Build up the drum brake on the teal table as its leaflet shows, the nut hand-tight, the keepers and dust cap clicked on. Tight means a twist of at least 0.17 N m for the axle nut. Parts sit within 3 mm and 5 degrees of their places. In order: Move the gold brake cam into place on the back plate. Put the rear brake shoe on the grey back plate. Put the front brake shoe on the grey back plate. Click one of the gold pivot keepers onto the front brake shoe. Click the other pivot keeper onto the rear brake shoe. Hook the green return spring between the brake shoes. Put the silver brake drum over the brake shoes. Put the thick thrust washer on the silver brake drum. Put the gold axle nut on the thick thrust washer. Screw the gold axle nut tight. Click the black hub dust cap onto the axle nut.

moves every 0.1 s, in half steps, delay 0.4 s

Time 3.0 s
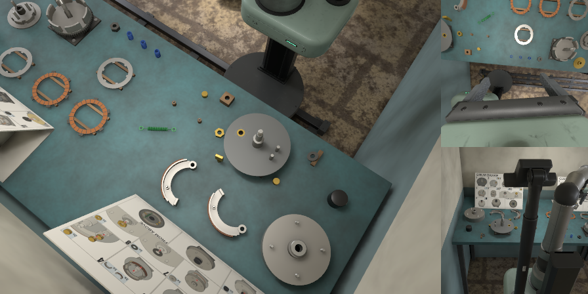C571 R449635408492599486410499543110e538572448

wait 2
R496502500501496503500
R488504501503492506500
R484504500506488510500
R478504499509480514500
R470506500511474517500
R462508498514470521500
R458506494517464523500
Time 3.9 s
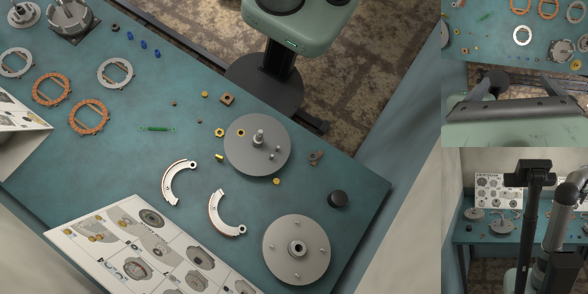C571 R447636408489599488408495539110e538572448

R453502491520456526500
R448500488523450530500
R444498482528446533500
R441494471531440535500
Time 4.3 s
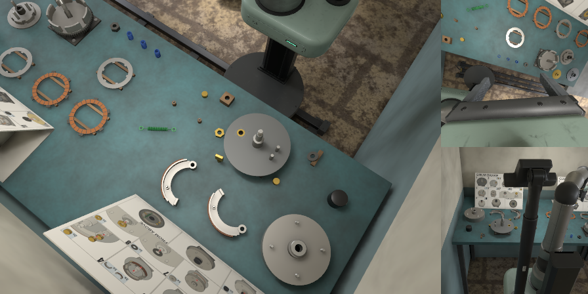C571 R440637408477597493404479518110e536572447

R441490462536432535500
R442486451541428538500
R445480437544424541500
R453476423549418544500
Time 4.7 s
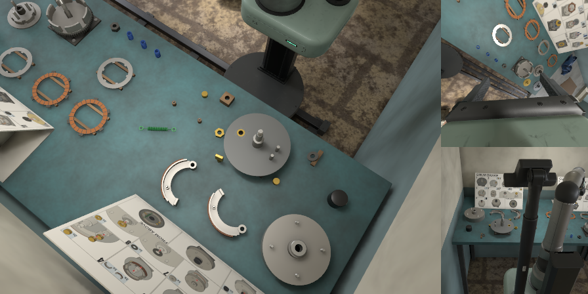C571 R428637404457590499413458474110e534573446

R463476408553412546500
R475476389556408548500
R491478377559406552500
R511482365560404557500
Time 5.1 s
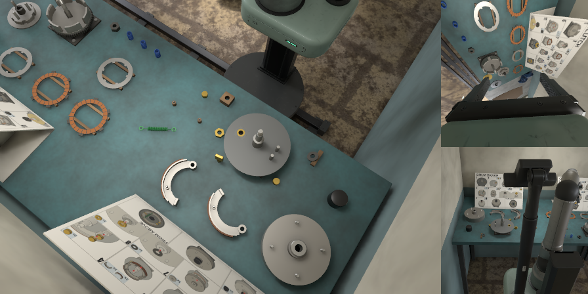C571 R417634394437577495450455426110e530573443

R533486357561402560500e493504476
R559496350560398561500
R582504351558396565500
R601514361554396569500
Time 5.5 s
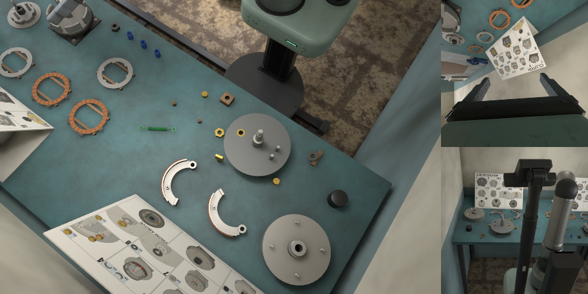C571 R411628367422554470534497406110e527574439

R615522373548396571500
R621528388543400573500
R615528407536404573500
R601526425529408574500
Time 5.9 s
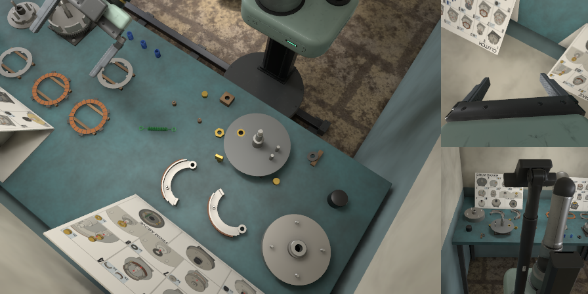C571 R426628334437541434574559466110e524575434

R585524443520414574500e480514465
R572522454514418571500e481516463
R564522464509420568500e478518465
R555528477504424565500e477520467
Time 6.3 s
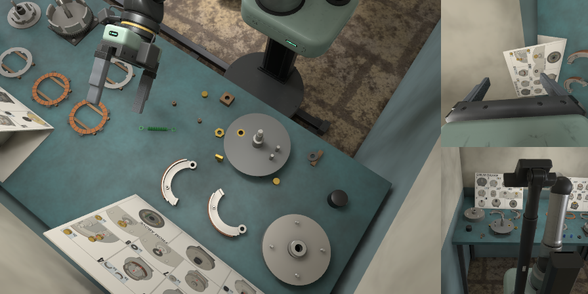C571 R451634311475541412527590534110e521577428

R553532485501426562500
R554532492499426558500
R547534500497428553500
R541536508496430550500e483520468
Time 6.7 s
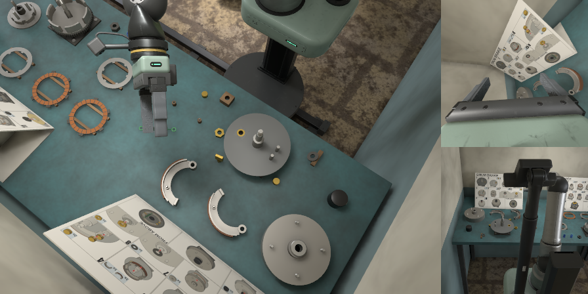C571 R465639303504544411462584540110e516581421

R538536513494432545500e487518468
R534536516494436537500e487518473
R527536521494440533500e486518475
R524532522493442530500e487518477
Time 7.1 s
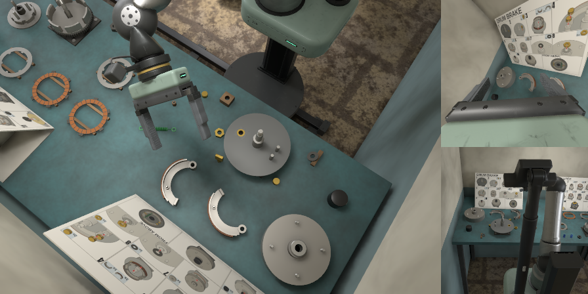C571 R477646301531552421416554503110e511585414

R522528523491446525500e489518478
R515528524493450521500e491516479
R513524523495456518500e492514482
R511520522495460513500e492514485
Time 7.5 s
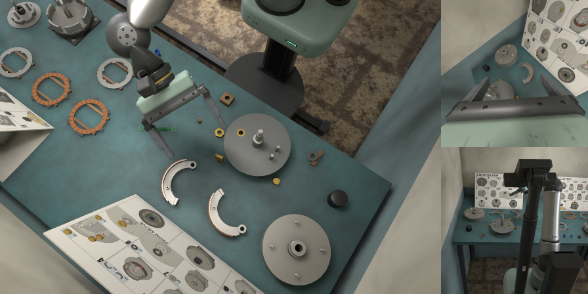C571 R484654305549562438414526457110e508589408

R508518520494464511500e494512486
R504516518495470509500e495510488
R504512514496476507500
R503508511497482505500
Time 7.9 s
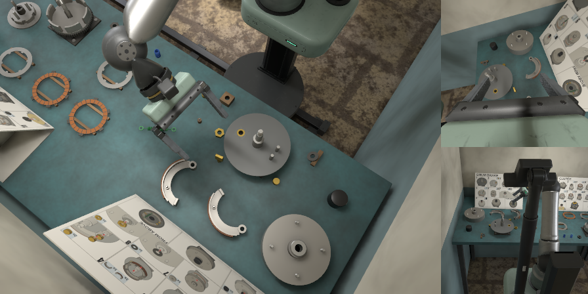C571 R488661310559569458436508423110e506592404

R502506508498488504500
R500504504499492502500
hold
R500500500
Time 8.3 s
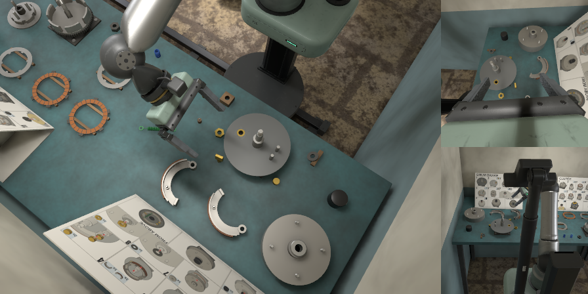C571 R489664314563571469454501411110e505595401

hold
hold
R500518500500500500460
R500538500500500500460
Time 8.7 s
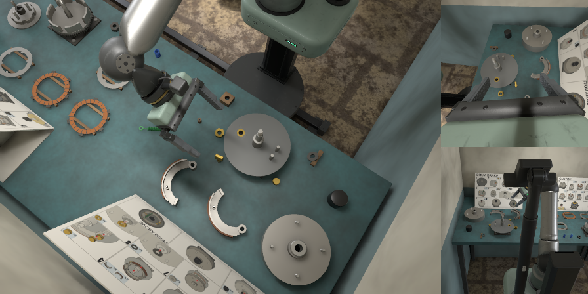C571 R489665315563572471459500409110e504595400

R500566500500500500460
R500588500500500500460
R500596500500500500463
R500590500
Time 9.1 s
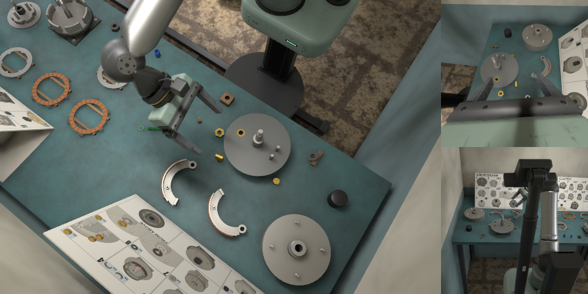C571 R490666315563572471459500409095e504596400

R499570502
R498546499
R500526500
R500512500
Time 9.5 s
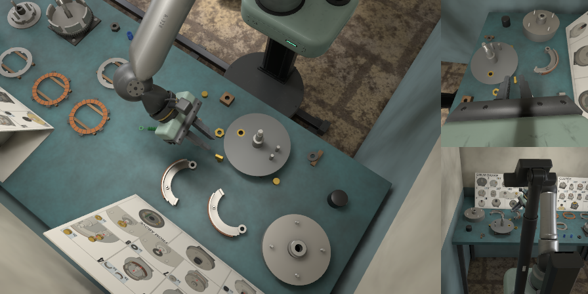C571 R490684315564572471459500409018e501601396

R500504500
hold
hold
hold
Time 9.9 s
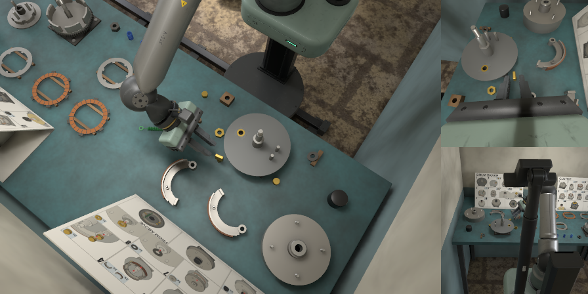C571 R490696315564572471459500409018e498605393

hold
R507514499
R513528498
R514536496
R510536498502498501500
R508532498
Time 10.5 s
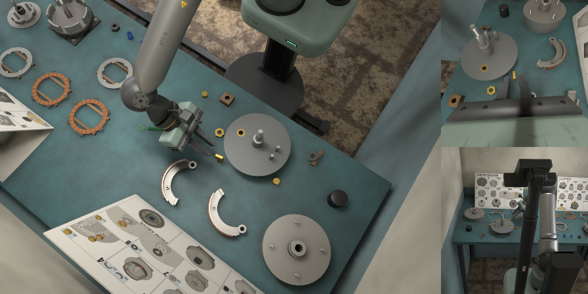C571 R490696315563572471459500409018e498605393

R509526496500500500500
R509516496
R509506496
hold
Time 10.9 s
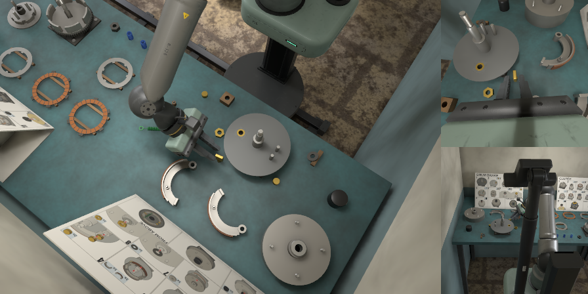C571 R492704314563572472460500408018e497608391

hold
R500500500500500500481
hold
hold
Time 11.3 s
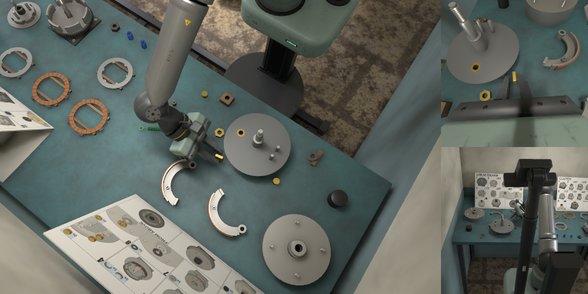C571 R494707313563572472460500409018e497609389

hold
hold
hold
R500484500
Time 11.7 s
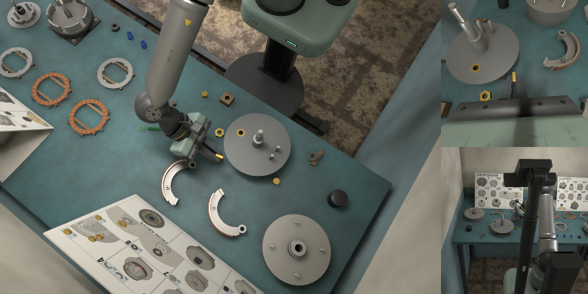C571 R494707313563572472460500409007e497609389

R498466504
R492452516500504500500
R485448533500508500500
R487446554500512500500
R495452570500516500500
R516468572500520500500
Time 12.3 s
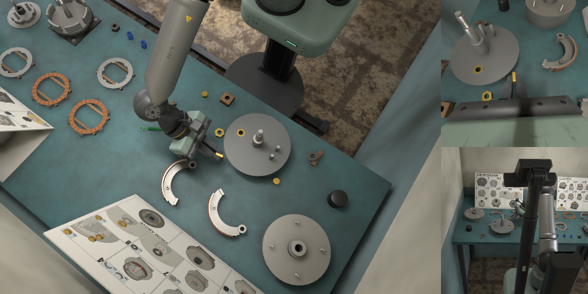C571 R494703314563572472460500409007e498607390

R537488563501518498500
R538500543501512498500
R529506522502508501500
R519506510502504501500
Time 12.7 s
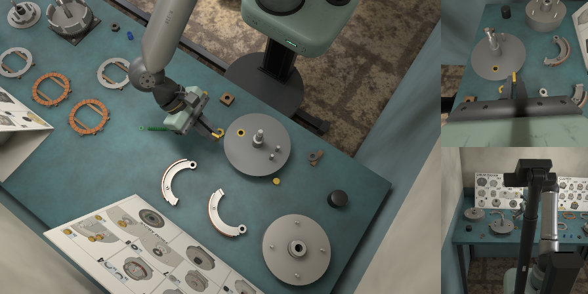C571 R492692325560572466451500413007e502596401

R511504506
hold
hold
hold
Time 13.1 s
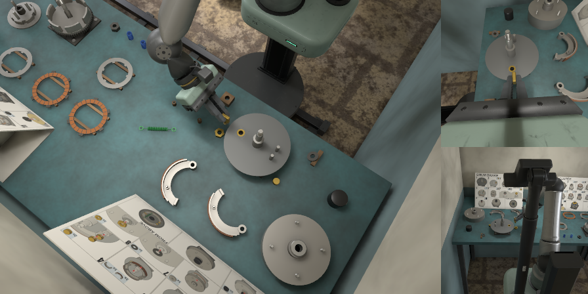C571 R499691335556572460442500419007e509588410

hold
hold
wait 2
R513502493
R525506484498502499500
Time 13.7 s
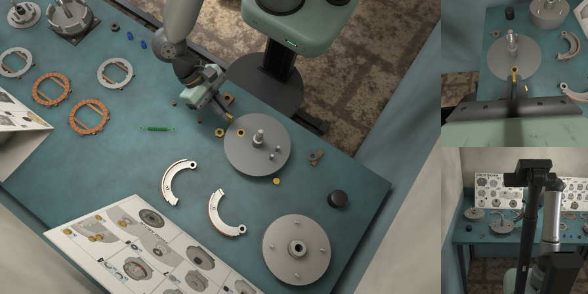C571 R500691335556572460441501419007e509587410

R534508475
R534508475
R526514482
R512520490
R504524497
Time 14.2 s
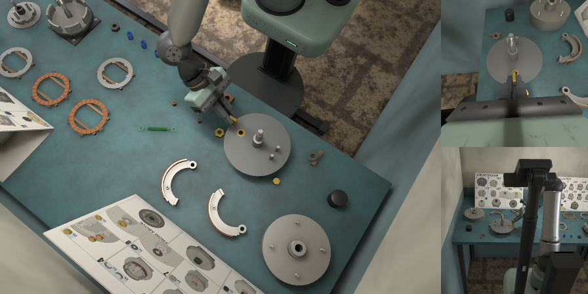C571 R503692334556572459441500419007e510587410

R501524498
R500518500
R500510500
R500504500
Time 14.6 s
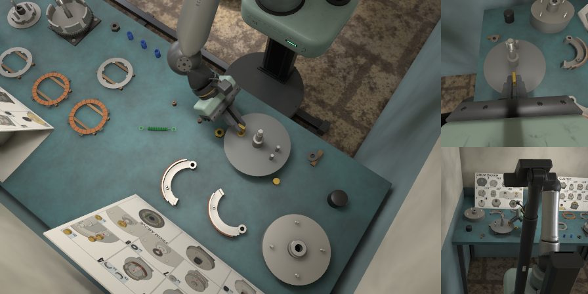C571 R508695330556572459441500420007e510589407

hold
hold
R500500500500500500511
hold
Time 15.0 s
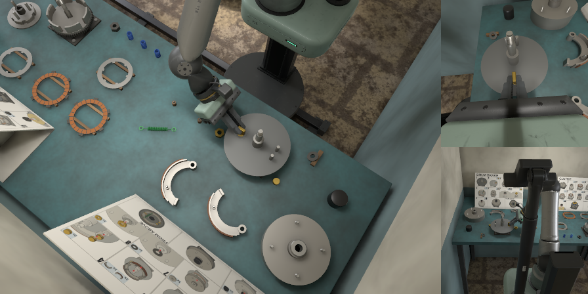C571 R509699329556572459441500420007e509590405

hold
hold
hold
hold
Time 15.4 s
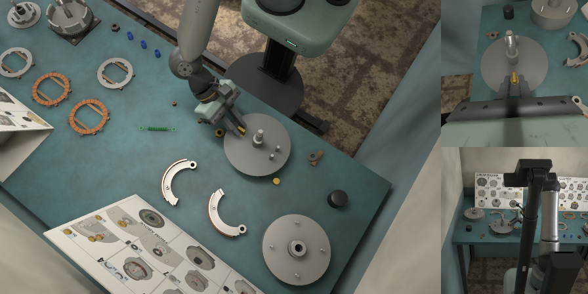C571 R509700329556572459441500420018e509590405

R500480500
R499460497
R493448483500506500500
R487448461498514499500
R478472434498524499500
R468496411497534496521
R464506402497536496500
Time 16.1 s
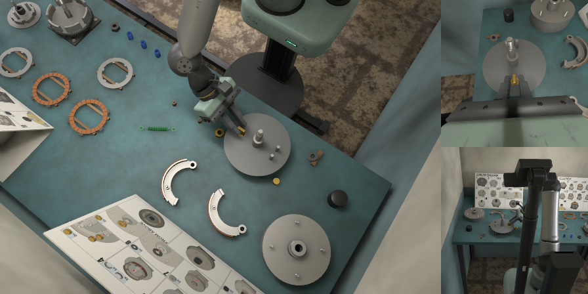C571 R509696329556572459441500420018e510589407

R464506402496536498500
R467510401496538500500
R466518403495538497500
R467530408495536497500
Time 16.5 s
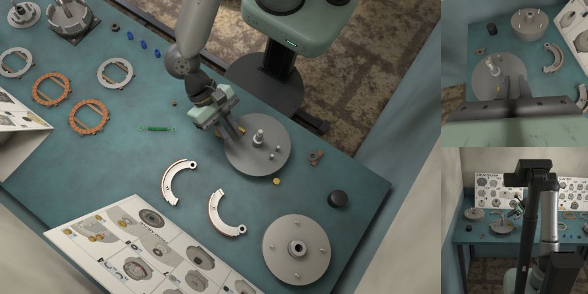C571 R505688318550571451430500429018e511589405

R470540416496532500500
R479536437497524501500
R485528460497518501500
R489518478
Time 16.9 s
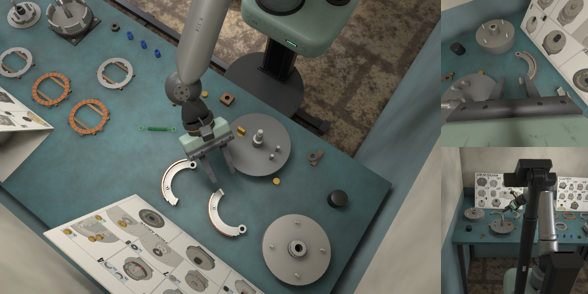C571 R496691294534568436411500454039e510596395

R495510488500504500500
hold
hold
hold
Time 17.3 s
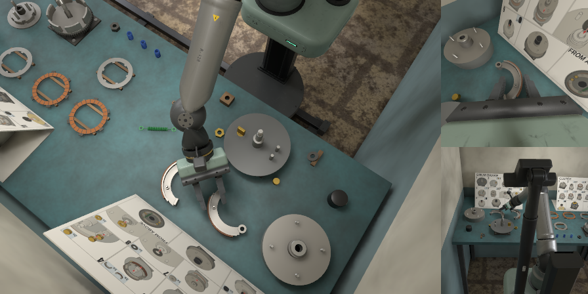C571 R491698279522567429404500471039e509604387

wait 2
R502512492
R503524486500502500500
R504536484
R502538488
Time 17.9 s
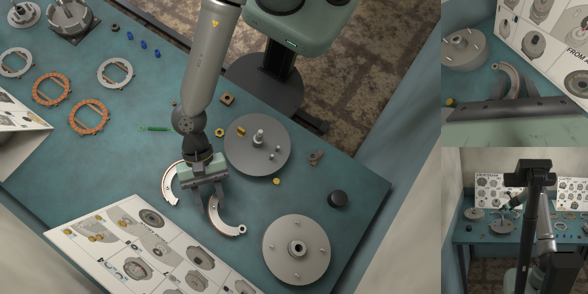C571 R490699278520567428404500473039e508606386

R499536493
R499526497
R500516500
R500510500
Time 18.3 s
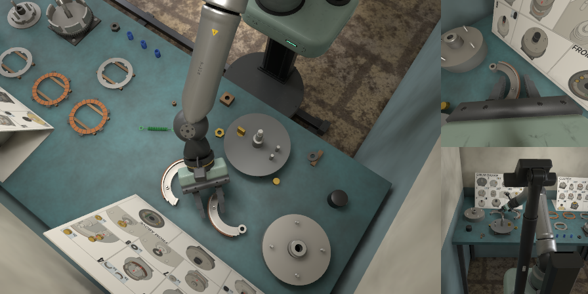C571 R491704276520567428404500474039e507609383

hold
hold
R500500500500500500461
hold
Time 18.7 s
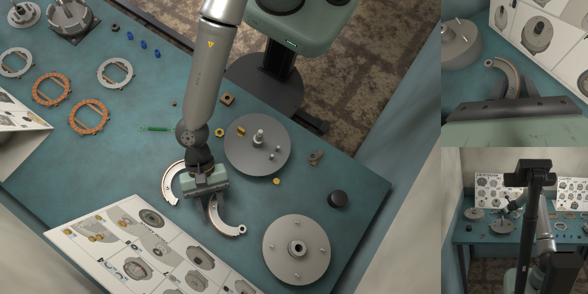C571 R491710274520567428404500474039e505613381

hold
hold
hold
hold
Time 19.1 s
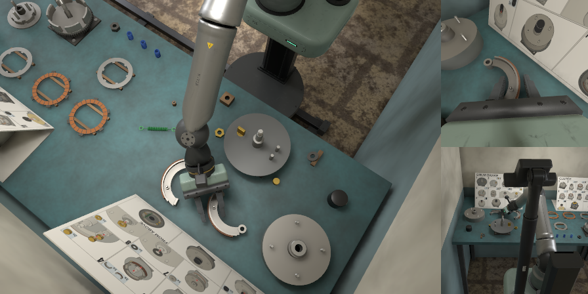C571 R491711275520567428404500474027e505613381

R502484501
R502464505500498500500
R510450524500494500500
R518448548500488500500
R525446568500482500500
R528448579500478500500
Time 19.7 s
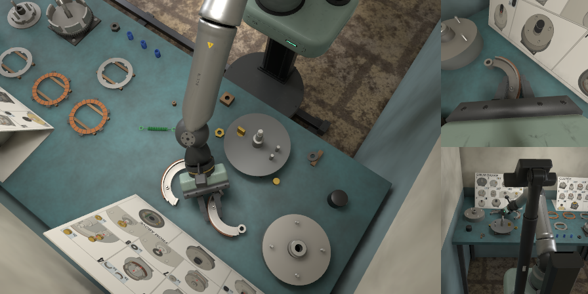C571 R491710275520567428404500474024e506612381

R531450582500476500500
R532454585500474500500
R533468588501474498500
R531486587501476498500
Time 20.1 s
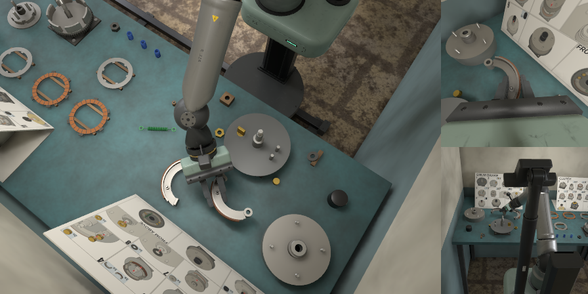C571 R495698284525567430406500466024e508602389

R525500568500480500500
R517506545500486500500
R509506525501492498500
R506502514
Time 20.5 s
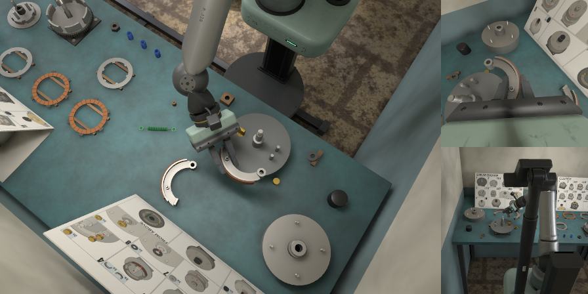C571 R502689303538567436414499449024e511591402

hold
hold
hold
hold
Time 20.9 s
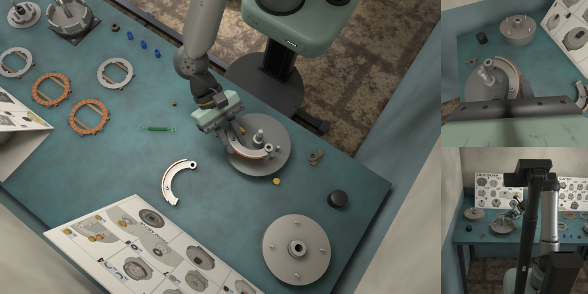C571 R506689314545567440420500440024e512588407

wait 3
R507502490500498500500
R514506478500494500500
R514512478
R509516487500498500500
R506522494
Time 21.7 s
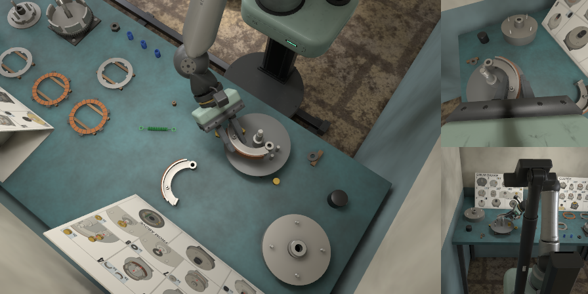C571 R506689315545567441420500440024e512588407

R502526496
R499528502
R498528504500502500500
R499520502500504500500
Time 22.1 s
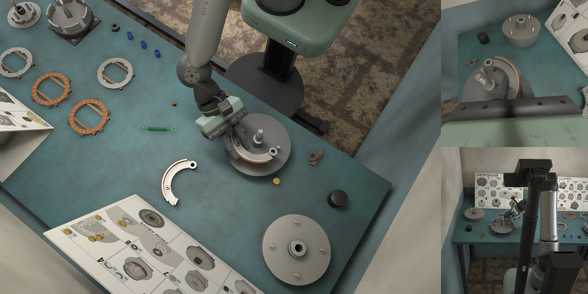C571 R509692311547567442422500437024e511590403

R501510503
R501504503
hold
hold
